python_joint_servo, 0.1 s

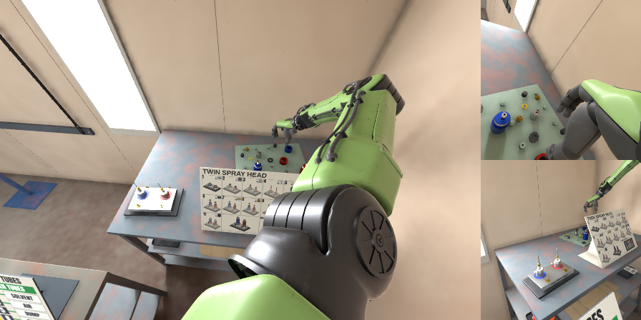R joints -54 91 63 16 106, 341 -685 1063, 1 -1 -100, 95 -32 1, 57, tips 15 11 125, 24 83 125, 7 82 125, -10 40 66. Torso joints 926. Base. Head -52 50. Camera 97 -61 1677, 39 -51 -77, -79 -61 0
arm.servo_j([-0.946, 1.592, 1.098, 0.273, 1.850])
arm.gripper.move(0.057)
arm.move_thumb(0.015, 0.011, 0.125)
arm.move_index(0.024, 0.083, 0.125)
arm.move_middle(0.007, 0.082, 0.125)
arm.move_ring(-0.010, 0.040, 0.066)
torso.move(0.926)
base.move(0.000, 0.000, 0.000)
head.move(-0.909, 0.873)

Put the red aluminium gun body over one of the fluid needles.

arm.servo_j([-0.941, 1.542, 1.044, 0.307, 1.828])
arm.move_ring(-0.010, 0.040, 0.065)
base.move(0.000, 0.000, -0.001)
